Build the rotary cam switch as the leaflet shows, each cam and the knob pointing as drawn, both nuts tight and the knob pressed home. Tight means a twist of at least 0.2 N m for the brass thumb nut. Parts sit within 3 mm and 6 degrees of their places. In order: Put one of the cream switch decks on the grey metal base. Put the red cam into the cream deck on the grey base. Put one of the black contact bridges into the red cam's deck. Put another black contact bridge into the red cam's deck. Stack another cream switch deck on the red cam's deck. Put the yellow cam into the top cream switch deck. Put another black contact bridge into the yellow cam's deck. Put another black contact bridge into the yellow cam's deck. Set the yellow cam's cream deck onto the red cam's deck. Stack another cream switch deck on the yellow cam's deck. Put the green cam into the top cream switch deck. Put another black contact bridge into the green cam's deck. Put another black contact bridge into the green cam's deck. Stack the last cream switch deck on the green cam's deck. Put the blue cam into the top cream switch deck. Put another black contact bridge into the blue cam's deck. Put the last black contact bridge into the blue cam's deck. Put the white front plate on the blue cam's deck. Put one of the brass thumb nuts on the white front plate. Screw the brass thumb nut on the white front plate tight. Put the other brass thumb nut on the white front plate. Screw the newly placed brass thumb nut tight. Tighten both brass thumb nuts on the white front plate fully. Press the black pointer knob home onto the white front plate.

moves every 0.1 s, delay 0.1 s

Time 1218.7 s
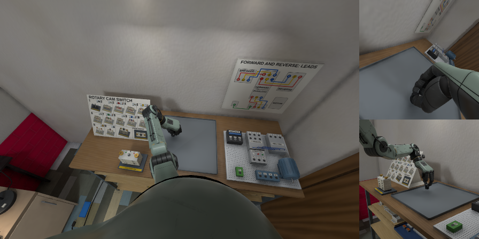C552 R485713389500600502600500500008t519540648i531564650m508571650r487551568e479643303

R500493494500495500500
R501490491500492500500
R501487488500489500500
R500484485500487500500
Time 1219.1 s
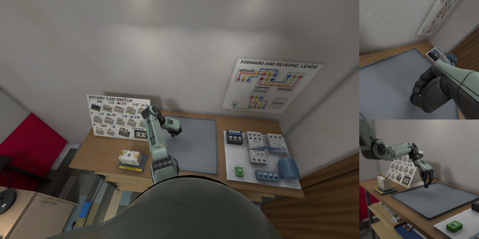C552 R485710387500600502600500508008t519540648i531564650m508571650r487551567e480647298

R498483484500485500500
R496485484500484500500
R493487486500483500500
R491490488499483500500
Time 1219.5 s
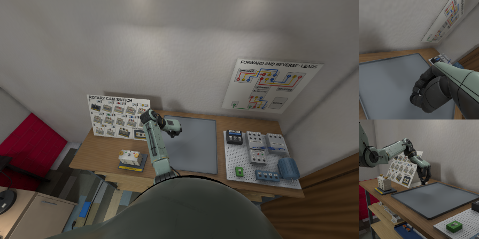C552 R484703380499600502595500530008t519541648i531564650m508570650r487551567e483654286

R490491489499483500500
R490492490500484500500
R490492489500484500500
R490492489500483500500
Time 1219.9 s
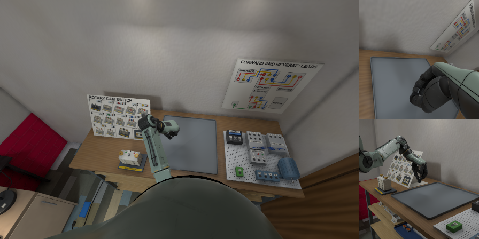C552 R480698375499600501583500556008t519540648i531564650m508570650r487551567e486659274

R490492489500483500500
R490492489500483500500
R489492489500483501500
R489492489500483501500
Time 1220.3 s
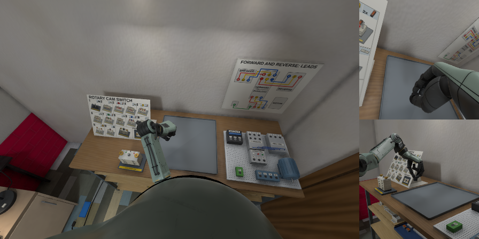C552 R475694370499600501565500576008t519540648i531564650m508570650r487551567e489662266

R490492489500483500500
R490492490500483500500
R490492490500484500500
R490492489500484501500
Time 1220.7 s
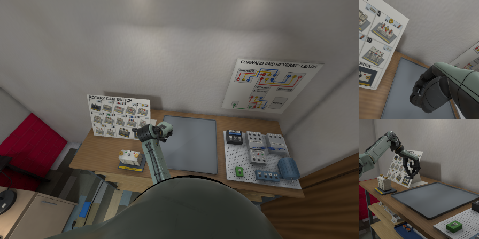C552 R471691366499600501545500589008t519540648i531564650m508570650r487551567e490663261

R489492489500483501500
R488494490500483500500
R486495491500483500500
R484496491499483500500
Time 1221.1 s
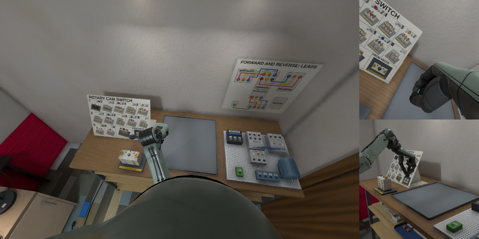C552 R465688361499600501518499598008t519540648i531564650m508570650r487551567e493664256

R483497492499484501500
R483498492500484501500
R483498492500483500500
R483498492500483501500m500489494
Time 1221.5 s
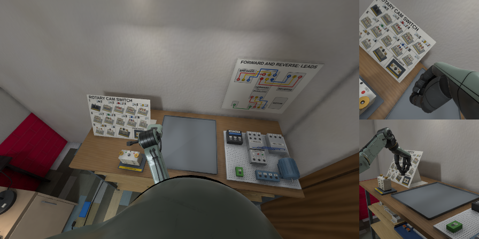C552 R457687357499600500492500600008t519540648i531564650m508570650r487551567e493664254

R483497493500483501500
R483498493500483500500
R483498492499483500500
R483498492499483501500
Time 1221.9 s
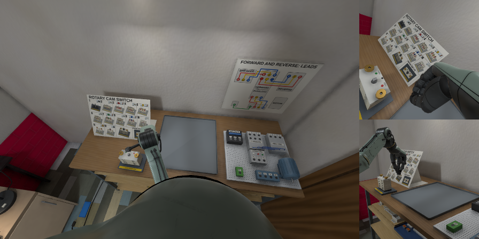C552 R449686354500600500466500594007t520540648i531564650m509568649r487551567e493664254

R483497492500483501500
R483498493500484501500
R483498493500484501500
R483498493499483500500
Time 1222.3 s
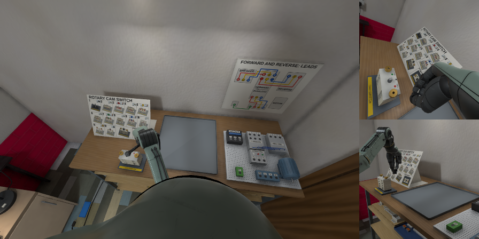C552 R442685351499600500446500584007t520540648i531564650m509568649r487551567e493664255

R482498492499483500500
R480499493500483501500m499491496
R479499493500483502500
R478500493500484502500
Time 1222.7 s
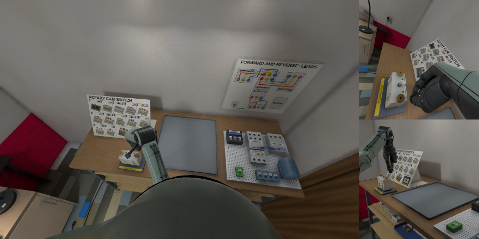C552 R434684348499600500426500567007t520540648i531564650m508568649r487551567e491663259

R478500494501484502500
R479500495501485503500
R481500495500487502500
R484500496500489502500
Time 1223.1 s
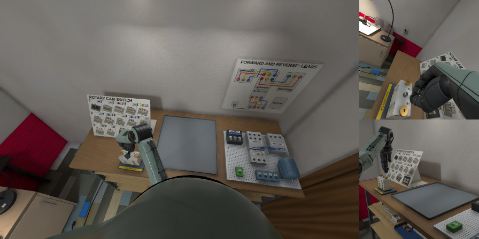C552 R424684345497600500412497547007t520540648i531564650m508568649r487551567e489662263

R489500497500491502500
R493500498500494501500
R496499499500497501500
hold
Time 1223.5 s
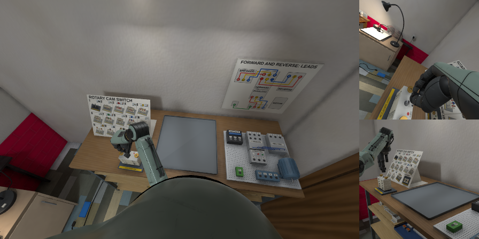C552 R418684343495600500406495534007t520540648i531564650m508568649r487551567e487661266

R500500500
hold
hold
R502503499500499500500
R503505497501498500500
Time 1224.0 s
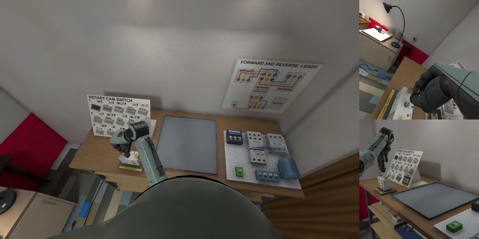C552 R418684343494600500406495533007t520540648i531564650m508568649r487551567e487661266

R504507496501498500500
R504508496501498500500
R503509497
R501507499500499499500
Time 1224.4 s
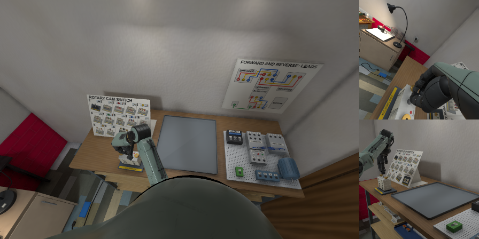C552 R419687342494600501405494530007t520540648i531564650m508568649r487551567e488662264

R500503500
Rm499492496
R500500500
hold
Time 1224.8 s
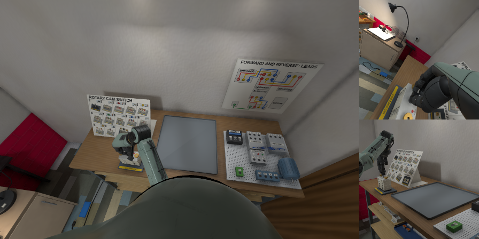C552 R419689342495600501404495529007t520540648i531564650m508568649r487551567e488662263

hold
R500501500
R500502500
R500502500
R500502500
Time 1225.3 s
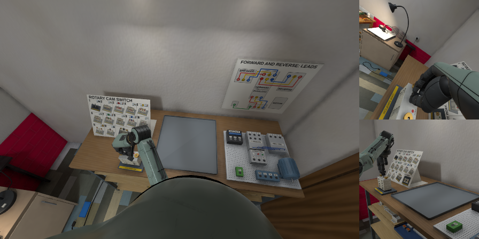C552 R419689342495600501404495529007t520540648i531564650m508568649r487551567e488662263

R501503500
R500503500
R500503499t501519494i497488495m500492497
R500502499
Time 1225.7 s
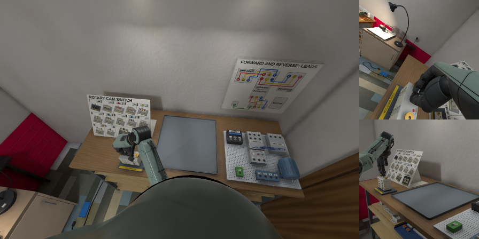C552 R419691342495600501404495529004t520542648i531563650m508567648r487551567e489662262

R500501500i497490496
R500501500
hold
hold
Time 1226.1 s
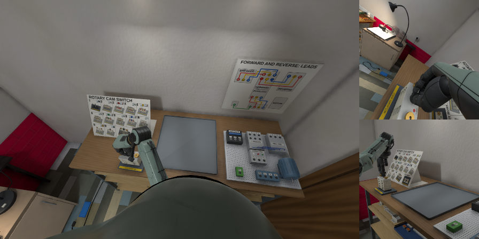C552 R419691341495600501404495529004t519542648i530563650m509567649r487551567e489662262

R500501500
R500502500
R500503500
R500502500
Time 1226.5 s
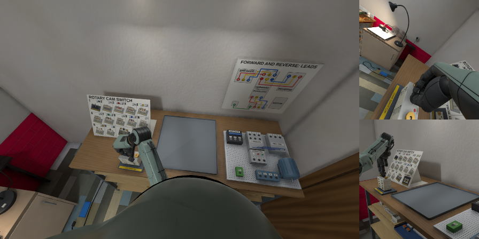C552 R419692341495600501404495529004t519542648i530563650m509567649r487551567e489662262

R500502500
R500502500
hold
hold
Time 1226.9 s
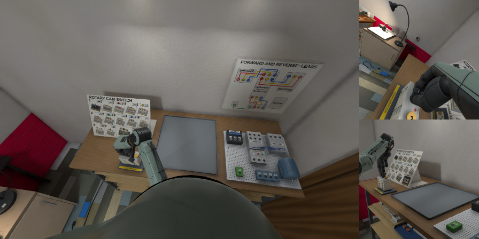C552 R419693341495600501404495529004t519542648i530563650m509567649r487551567e489662262

R500502500
hold
R500503500
R500503500
R500503500
hold
